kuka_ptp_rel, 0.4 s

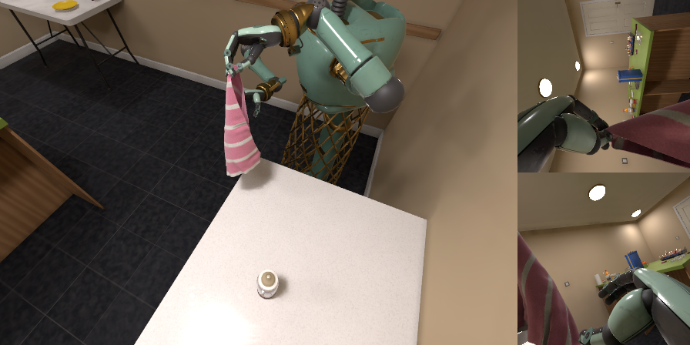R joints 57 26 73 124 -49 75 -13, 369 68 171, 42 89 -17, 88 -34 34, 46, tips 13 10 105, 18 69 105, 3 69 105. L joints 134 62 93 120 61 80 -165, 439 240 431, 64 51 -58, -76 53 -38, 0, tips 14 -46 101, 15 -50 107, 3 -40 104. Torso joints 793. Camera 539 676 714, -19 -54 -82, -94 33 0

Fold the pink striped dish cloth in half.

R: PTP_REL {A1 0.08, A2 -0.30, A3 0.11, A4 -0.45, A5 0.19, A6 -0.16, A7 0.12}
R: GRIP(46.5)
L: PTP_REL {A1 -0.03, A2 -0.01, A3 -0.03, A4 -0.05, A5 -0.03, A6 -0.05, A7 -0.02}
L: GRIP(0.5)
